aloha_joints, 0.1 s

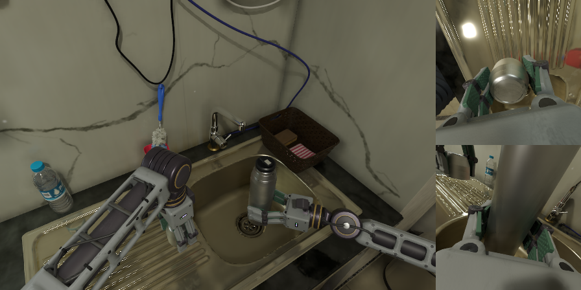R joints 62 5 -86 81 -71 8 -48, 516 350 92, 14 98 -15, 99 -14 1, 64. L joints 90 108 -86 122 93 -94 -22, 359 531 122, -1 -1 -100, 60 80 -2, 65. Torso joints 305. Camera 56 362 737, 71 17 -69, 24 -97 1
[1.570, 1.878, -1.500, 2.138, 1.620, -1.635, -0.379, 0.58, 1.087, 0.093, -1.502, 1.417, -1.230, 0.144, -0.846, 0.57, 0.305]

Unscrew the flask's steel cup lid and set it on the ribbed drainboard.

[1.540, 1.917, -1.593, 2.143, 1.559, -1.521, -0.584, 0.46, 1.085, 0.093, -1.500, 1.416, -1.230, 0.146, -0.849, 0.46, 0.306]
